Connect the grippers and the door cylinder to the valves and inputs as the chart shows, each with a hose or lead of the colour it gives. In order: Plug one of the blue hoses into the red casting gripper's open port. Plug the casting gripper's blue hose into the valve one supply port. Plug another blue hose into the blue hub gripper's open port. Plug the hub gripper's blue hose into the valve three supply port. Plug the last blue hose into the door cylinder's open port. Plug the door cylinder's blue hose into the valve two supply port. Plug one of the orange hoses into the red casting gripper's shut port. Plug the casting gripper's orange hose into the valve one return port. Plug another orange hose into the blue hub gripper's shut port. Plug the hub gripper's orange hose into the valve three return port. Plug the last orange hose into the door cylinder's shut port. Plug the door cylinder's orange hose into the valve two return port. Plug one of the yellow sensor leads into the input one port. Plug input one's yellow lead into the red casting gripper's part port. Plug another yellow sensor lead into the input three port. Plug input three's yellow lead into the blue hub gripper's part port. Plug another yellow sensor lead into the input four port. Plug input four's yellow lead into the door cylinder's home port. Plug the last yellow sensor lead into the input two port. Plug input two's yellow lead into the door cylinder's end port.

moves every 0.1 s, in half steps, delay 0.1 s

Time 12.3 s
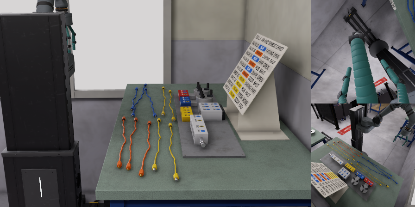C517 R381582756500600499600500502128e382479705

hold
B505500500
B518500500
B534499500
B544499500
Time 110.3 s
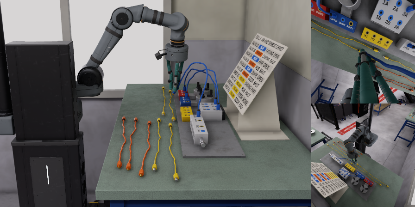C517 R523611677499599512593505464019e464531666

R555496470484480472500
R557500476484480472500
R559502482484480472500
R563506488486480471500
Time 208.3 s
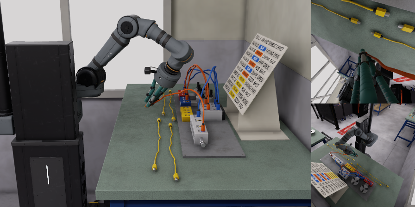C517 R494621662457584534571555455019e473537651

R552472514488484469500
R552474514488484467500
R551476512488484467500
R551480512489484468500
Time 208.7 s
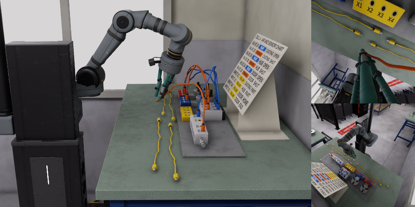C517 R506615664475594521587532461019e467533658

R551484512488484469500
R551486512488484469500
R551486512488484467500
R552488509488484467500
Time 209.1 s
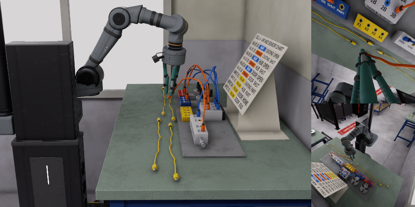C517 R518612667496599510596507471019e462530665

R552490509488484467500
R552494509486484468500
R550496508486484468500
R550500508488484467500
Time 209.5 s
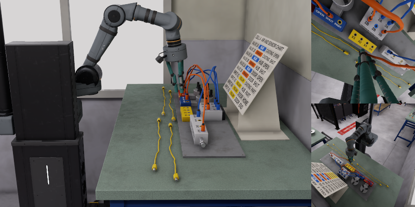C517 R528610669516599503597485482019e458529669

R551504505489484468500
R555512504488484469500
R561518502488486469500
R566522501492490479500
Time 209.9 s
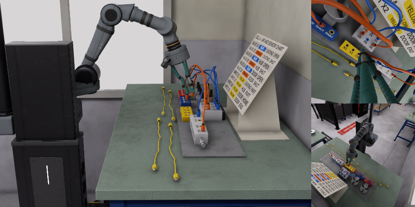C517 R541613670541591497591459498019e454528673

R566524501
R556524499499498496500
R539522499
R517510500
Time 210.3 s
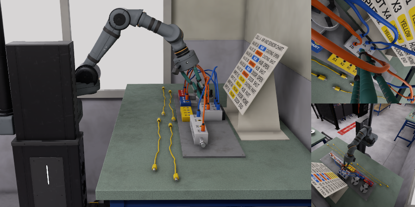C517 R553618670545589497589455501019e463533673

R504504499500500500500
hold
hold
hold
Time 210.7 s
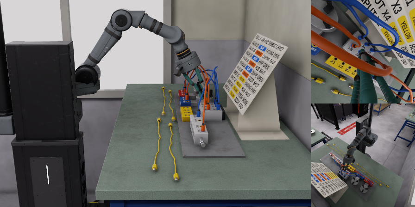C517 R554618670545589497589455501019e464533673

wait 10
R499508498502500499500
R499516498503500498500
R500518500
R500516500
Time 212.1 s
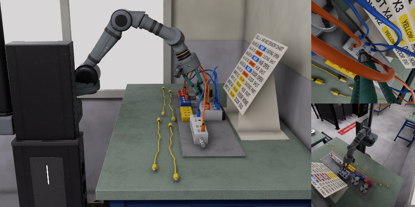C517 R554620670546589498589454500019e464534672

R500516500
R500518500
R500512500
hold
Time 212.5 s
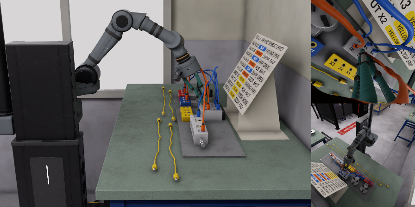C517 R554623670547588498588453500019e465534673

R500506500
hold
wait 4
R500516500
R499526498
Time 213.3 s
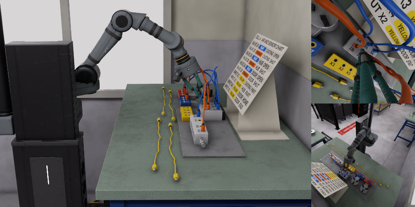C517 R554624670547588498588453500019e465534673

R497530500
R497532500
hold
R497524500
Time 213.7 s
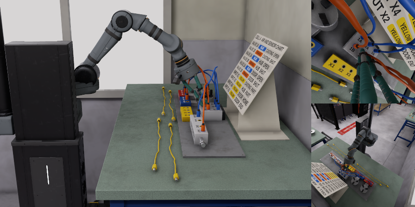C517 R554626670548587498588452500019e465535673

hold
hold
R497512500
R497502500
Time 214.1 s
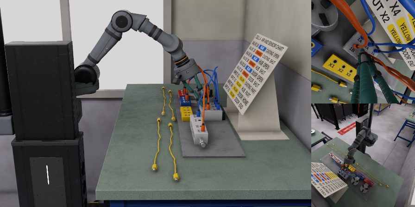C517 R554626670548588498588452500019e465535673

R497498500
R497496500
hold
hold
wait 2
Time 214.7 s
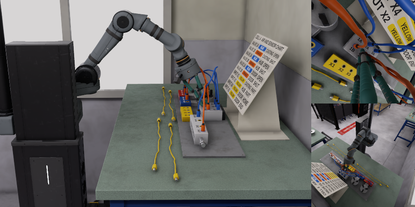C517 R554626670546589498589454500019e466535673

hold
R497498500
R497500500500500500510
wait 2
R500500500
hold
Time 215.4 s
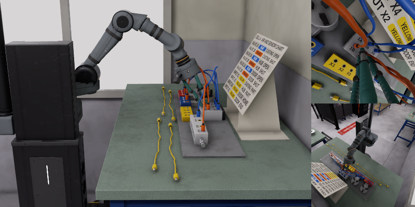C517 R554626670546589498589454500028e466535673

hold
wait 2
R483492500
R460482500
R438470501
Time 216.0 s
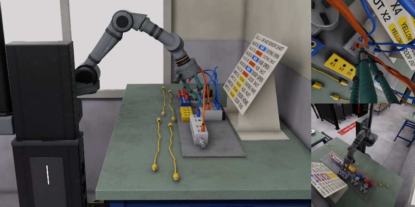C517 R551625670546589498589454500029e462532673

R424464501
R416462500
R412464498500500503523
R410466499e409478515
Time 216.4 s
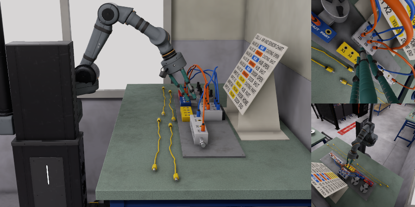C517 R534617670547588498588453500029e443524674

R408466500
R408464500
R413466500
R427472499
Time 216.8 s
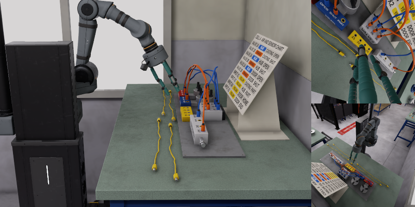C517 R516610670547588498588453500052e427522677

R443478500
R467488499
hold
hold
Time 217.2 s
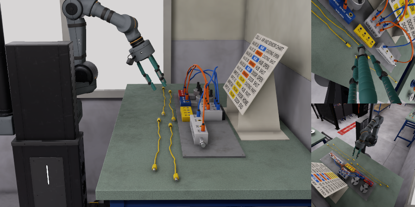C517 R504605670547588498588453500052e413522679

hold
hold
hold
hold
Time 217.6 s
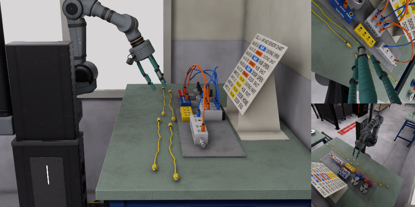C517 R504605670546589498589454500052e414522679

R500498500
hold
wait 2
B503499500
B513499500
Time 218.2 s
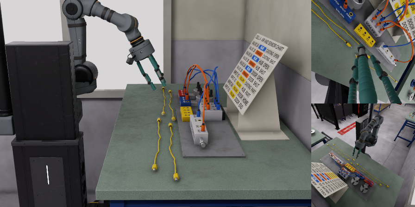C517 R504604670546589498589454500052e414522679

B528500501
B542500501
B552499501
B557499501
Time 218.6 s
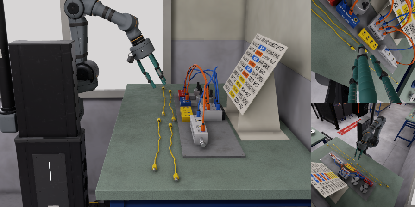C517 R504604684546589498589454500052e414522696

B558500501
B556499501
B550498501
B540499501
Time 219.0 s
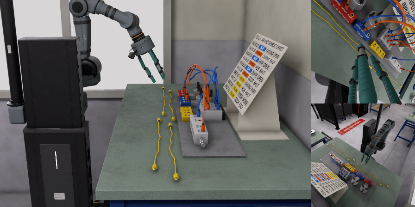C517 R503604707546589498589454501052e413522715

B527500500
B513500500
hold
hold
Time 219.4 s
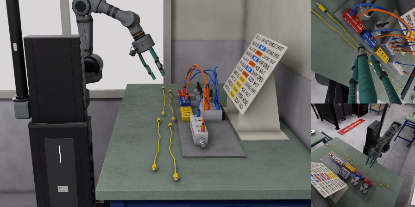C517 R504604721546589498589454501052e413522728

hold
hold
hold
hold
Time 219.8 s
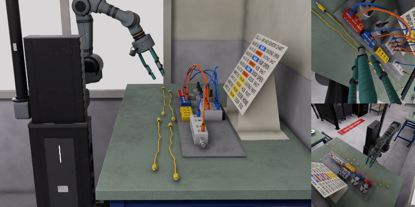C517 R504604720546589498589454501052e413522728

R506504481493492508500
R511506465486486515500
R514506462483482520500
R512506466481480521500
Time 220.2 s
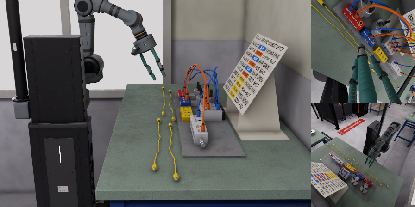C517 R505605715539592495592461510052e421521726

R510504470478480521500
R510504470478480521500
R510504470478478521500
R511504472479478523500
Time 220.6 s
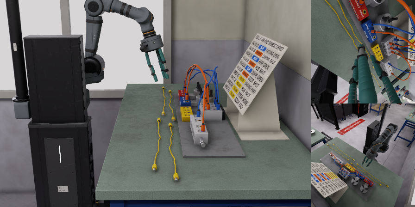C517 R508606708525596485593480530052e433522724

R511504472479480523500
R511506472480480520500
R510506473480480520500
R510506473478480521500
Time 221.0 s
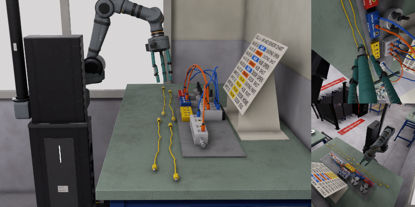C517 R510607702512596473588502547052e444525723

R513506473478478521500
R511508475479478523500
R510508473479480523500
R510508473478480521500
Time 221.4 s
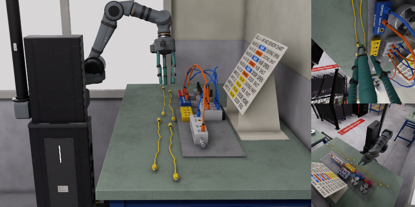C517 R512608697502592461579522557052e452527723

R511510475480480520500
R512510476480480520500
R511512475478478521500
R509512476478478521500
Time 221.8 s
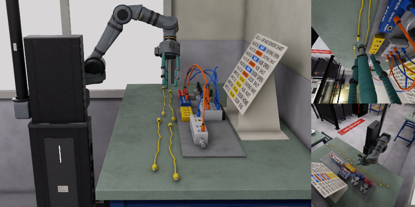C517 R514610691495585447564543563052e461532725

R508514477479480523500
R511514477479480523500
R511516477478478521500
R509516478478478521500
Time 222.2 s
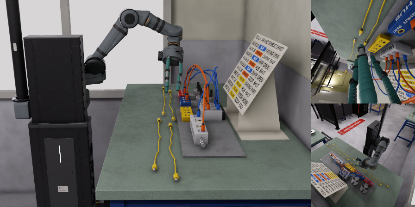C517 R516613686491574433544563564052e469537727

R509516481478478521500
R510518480481478521500
R510522480481478521500
R509524478478480521500
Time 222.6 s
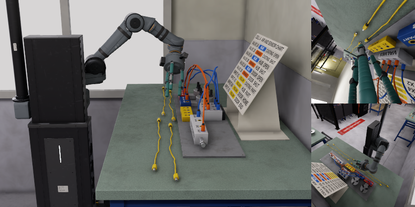C517 R519618680492559420518580557052e475544731

R509532476481482519500
R510540473486484515500
R509540471492492509500
R506532478497498502500
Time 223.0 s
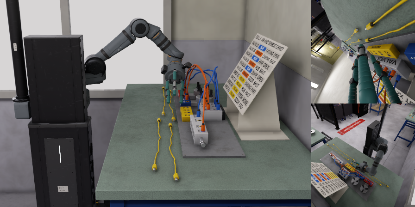C517 R521625675496548412500588548052e482551732

R505518489
hold
hold
hold
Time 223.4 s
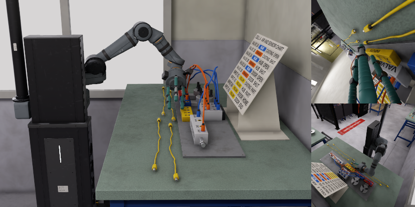C517 R521629672496547412500588547052e483552731

hold
R500500500500500500476
hold
hold
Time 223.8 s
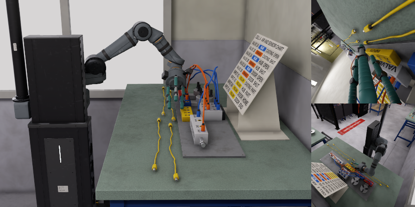C517 R521629672496547412500588547048e483552731

hold
hold
hold
R499504496500492500500
